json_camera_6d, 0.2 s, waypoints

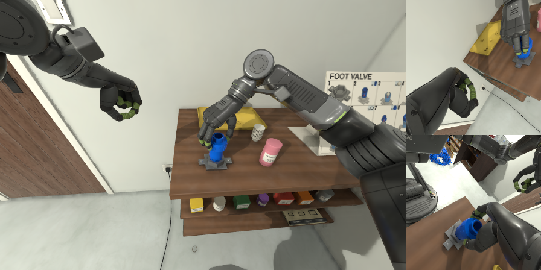R 44 22 412, -3 79 61, -90 24 -36, 50, tips 15 12 124, 24 77 125, 6 78 125, -10 42 57, -22 42 51. L -189 -42 349, -4 79 61, -38 55 -74, 0, tips 17 -40 106, 19 -50 107, 7 -44 67, -10 -42 59, -21 -41 54. Base. Head -8 22. Camera 1200, 4 -79 -61
{"right": {"position": [0.044, 0.022, 0.412], "rotation": [0.437, 0.561, -0.703, -0.899, 0.243, -0.364], "gripper": 0.050, "thumb": [0.015, 0.012, 0.124], "index": [0.024, 0.077, 0.125], "middle": [0.006, 0.078, 0.125], "ring": [-0.010, 0.042, 0.057], "little": [-0.022, 0.042, 0.051]}, "left": {"position": [-0.189, -0.042, 0.349], "rotation": [0.923, 0.262, -0.281, -0.382, 0.553, -0.740], "gripper": 0.000, "thumb": [0.017, -0.040, 0.106], "index": [0.019, -0.050, 0.107], "middle": [0.007, -0.044, 0.067], "ring": [-0.010, -0.042, 0.059], "little": [-0.021, -0.041, 0.054]}, "base": [0.000, 0.000, 0.000], "head": [-0.132, 0.386]}

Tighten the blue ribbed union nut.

{"right": {"position": [0.045, 0.023, 0.413], "rotation": [0.166, 0.605, -0.779, -0.986, 0.076, -0.151], "gripper": 0.035, "thumb": [0.018, 0.034, 0.121], "index": [0.023, 0.066, 0.124], "middle": [0.006, 0.066, 0.123], "ring": [-0.010, 0.042, 0.056], "little": [-0.021, 0.042, 0.051]}, "left": {"position": [-0.189, -0.043, 0.349], "rotation": [0.923, 0.260, -0.282, -0.382, 0.548, -0.744], "gripper": 0.000, "thumb": [0.017, -0.043, 0.104], "index": [0.019, -0.048, 0.106], "middle": [0.007, -0.044, 0.067], "ring": [-0.010, -0.041, 0.060], "little": [-0.021, -0.040, 0.054]}, "base": [0.000, 0.000, 0.000], "head": [-0.132, 0.386]}
